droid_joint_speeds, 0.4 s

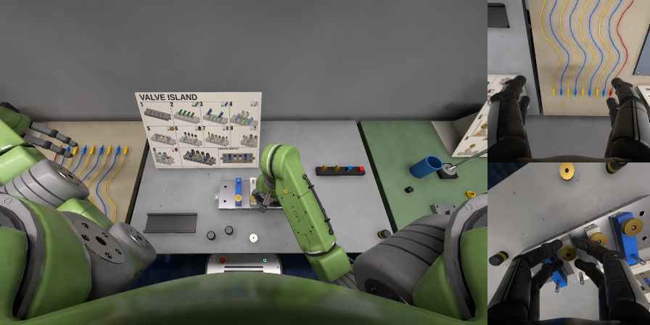R joints -26 -54 76 89 121 146 81, 311 -83 89, -1 -1 -100, 39 92 -1, 17, tips 18 -16 146, 18 17 146, -18 17 146, -18 -17 146. L joints 50 15 83 18 68 -157 -72, 402 576 252, 0 0 -100, 0 100 0, 126, tips 18 74 147, 18 -74 147, -18 -74 147, -18 74 147. Torso joints 768. Base. Head 0 62. Camera 97 2 745, 47 0 -88, 0 -100 0

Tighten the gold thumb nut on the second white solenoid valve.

[0.01, -0.21, 0.29, -0.19, 0.19, -0.25, -1.90, 0.86, 0.000, 0.000, 0.000, 0.000, 0.000, 0.000, 0.000, 0.000, 0.000, 0.000, 0.000, 0.000, 0.00, 0.01, 0.01, -0.02, 0.01, -0.01, 0.01, 0.00, 0.000, 0.000, 0.000, 0.000, 0.000, 0.000, 0.000, 0.000, 0.000, 0.000, 0.000, 0.000, -0.004, 0.000, 0.000, 0.000, 0.00, 0.00]
